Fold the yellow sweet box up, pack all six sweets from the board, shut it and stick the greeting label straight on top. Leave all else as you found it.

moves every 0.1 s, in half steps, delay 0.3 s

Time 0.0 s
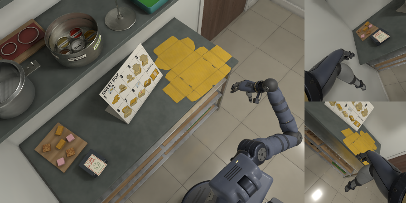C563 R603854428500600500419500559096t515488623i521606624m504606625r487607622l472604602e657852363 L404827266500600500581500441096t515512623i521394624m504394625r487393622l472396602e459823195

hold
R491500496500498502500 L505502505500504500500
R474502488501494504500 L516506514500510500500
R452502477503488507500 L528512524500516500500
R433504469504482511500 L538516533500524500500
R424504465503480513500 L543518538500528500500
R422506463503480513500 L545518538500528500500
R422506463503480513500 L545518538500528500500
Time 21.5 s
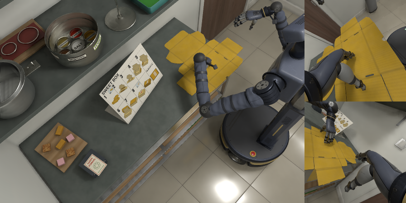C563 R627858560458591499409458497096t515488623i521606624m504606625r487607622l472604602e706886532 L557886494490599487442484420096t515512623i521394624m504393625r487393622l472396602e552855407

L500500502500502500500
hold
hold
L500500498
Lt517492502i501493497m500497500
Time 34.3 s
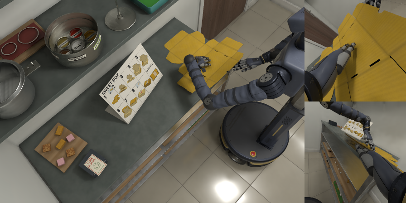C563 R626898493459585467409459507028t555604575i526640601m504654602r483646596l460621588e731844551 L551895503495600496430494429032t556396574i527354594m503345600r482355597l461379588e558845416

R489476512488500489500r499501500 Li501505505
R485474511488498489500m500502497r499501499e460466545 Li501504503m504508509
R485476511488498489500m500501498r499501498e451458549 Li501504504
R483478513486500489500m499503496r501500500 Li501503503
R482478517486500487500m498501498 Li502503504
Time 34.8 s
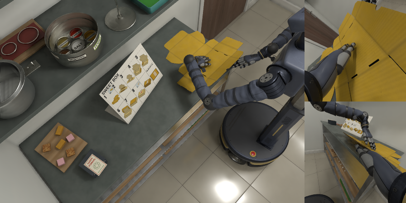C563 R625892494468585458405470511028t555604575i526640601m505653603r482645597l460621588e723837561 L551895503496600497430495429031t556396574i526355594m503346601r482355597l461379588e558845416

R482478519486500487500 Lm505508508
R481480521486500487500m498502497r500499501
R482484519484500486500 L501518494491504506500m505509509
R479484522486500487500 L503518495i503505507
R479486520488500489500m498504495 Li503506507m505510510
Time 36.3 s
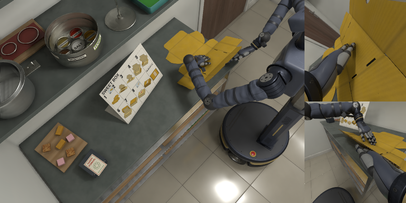C563 R620884500485579440401493515029t555604575i526640601m503655601r483645598l460621588e697811579 L551894504498600498431497427031t556396575i526354594m504347602r482355597l461379588e558845416

R517514479520500521500m502502496 Li504513513
R516518481520500521500m503503496l499504495 Lm503507507
R514520481518500520500m503502496 Li502513512
R514524483519500518500m503503494r500501498e507540485 Li502511510m502505506
R514526484519500518500m503503495 Li501511510m501505505
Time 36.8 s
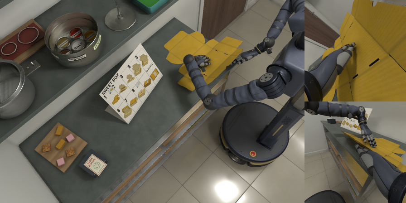C563 R623889496474584452403477512029t555604575i526640601m502654602r482644599l461619590e701820576 L551894504498600498431497428029t556396574i529357597m507349604r482355597l461379588e558845416

R511528486517500518500m502503493r500502497 Li500510509
R510530490517500516500m500502496r501502498 L499516494i500509508
R508530490517500516500m499501499 Lt500500501i499508508m500504504
R508532491515500515500m499502498 Ll500501500
R506532493513500515500m501500500 Li499507506m500503503
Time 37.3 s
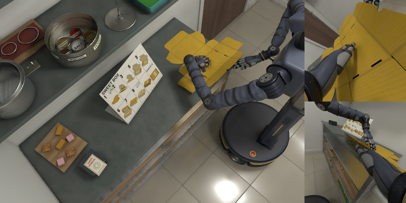C563 R626897493460586467409460507028t555604575i526640601m505654601r482645597l460621588e703831571 L551895504497600497430495429027t556396574i529360600m506349604r482355597l461379588e558845416

R503534495514500513500m501497502 Li499506506m500503503
R503534497514500513500m500499500r500501499 Li498505505m500502503l499496495
R502534498514500513500m500499500l500502497 Li498504504
R500534498514500513500m500504495r500502498 Li498505504m499502503
R498534502514500513500e487524483 Li498504503m499505505
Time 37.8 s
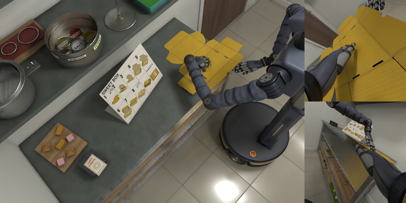C563 R627906492449583478415448501026t555604575i526641601m505649607r482644599l460621588e703839566 L551896503496600496430494429027t556396575i528361602m505347603r482355597l461381590e558845416

R497532505514500513500 Li499502502m499506506
R497532505514500513500
R495534505514500511500r500501498 Li500498498m499503502
R495528503510500508500m500499500 Li500496496m499502501
R497522503509500508500m500503496r500499500 Li500496495m499501501
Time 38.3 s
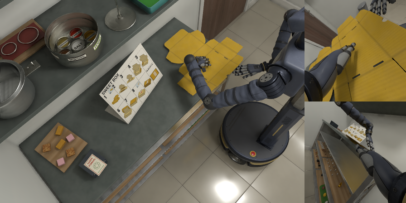C563 R627914493440579487421439494027t555604575i526641601m505650606r482645597l461620588e700846562 L551896503495600495429493430026t556396575i526363604m505348604r482355597l461380588e558845416

R498512502r500499501 Li500496495
Li501497497
hold
Li500499499
hold
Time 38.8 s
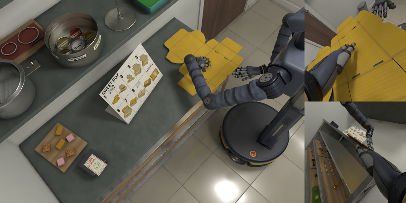C563 R625918493436576492424435490027t555604575i526641601m505650606r482645597l461620588e699849559 L551896503495600494429492430030t556396575i527357597m505346602r482355597l461379588e558845416

L498496500
L500486500
L504472501
L510462502500500500500m500500499
L525462507503502497500m500498498
L545464512505502495500
L556468514505504495500
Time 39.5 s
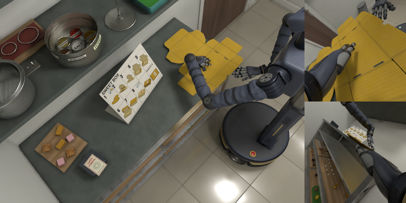C563 R625918493436576492424435490027t555604575i526641601m505650606r482645597l461620588e699849559 L552892503494600494429491430029t556396575i526357597m504349604r482355597l461379588e556843416

L556470514506504493500
L548476512506502493500
L535482509
L520490504502502498500
L508496502500502498500
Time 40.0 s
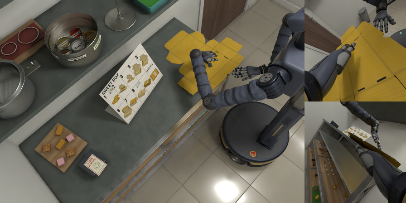C563 R626918493436576492424435490027t555604575i526641601m505650606r482645597l461620588e699849559 L564883506499600498427498431030t556396575i526357597m504347602r482355597l461379588e557845416

hold
hold
hold
hold
hold
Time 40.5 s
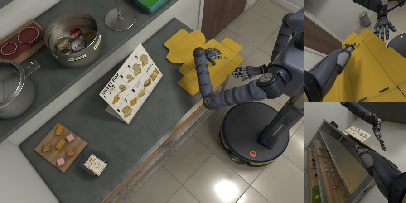C563 R625918493436576492424435490027t555604575i526641601m505650606r482645597l461620588e699849559 L568881507500600499427500432030t556396575i526357597m504347602r482355597l461379588e558845416

Lt507504502i500503504m500501501
Lt521527516i498510511m500508507r501504505
Lt517556535i496525522m500522517r502512511l502502502
Lt488581544i495532522m500533518r504522517l506507507
Lt443589533m500532514r504530518l508509509
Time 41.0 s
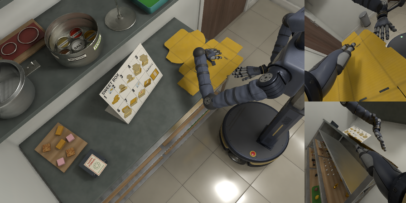C563 R625918493436576492424435490027t555604575i526641601m505650606r482645597l461620588e699849559 L568881507500600500427500432031t560399576i526358599m504348603r482355597l461379588e558845416

Lt444562514i498514506m500521506r503519510l508510508
Lt468529501m500513502r501515506l505508506
Lt490512497l503505503
Lt494505499r500505502l501502502
hold
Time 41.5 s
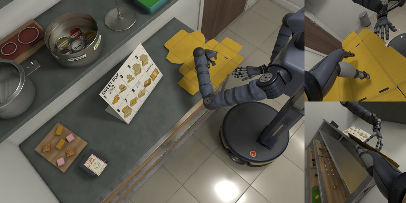C563 R625918493436576492424435490027t555604575i526641601m505650606r482645597l461620588e699849559 L568881507500600500427500432096t523505625i521397625m504389625r487387619l470392599e558845416

L504506501
L507514504
L511524504500498500500
L513532505502496500500
L513536505
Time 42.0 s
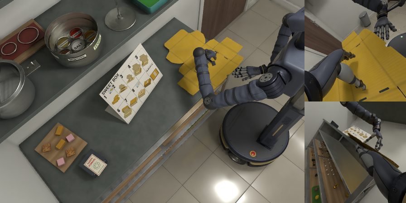C563 R625918493436576492424435490027t555604575i526641601m505650606r482645597l461620588e699849559 L568882507500600500427500432096t515512623i520399626m504394625r487393622l472396602e558846417

L511532504500498500500
L509524504
L504516501
L500512500
L500510498
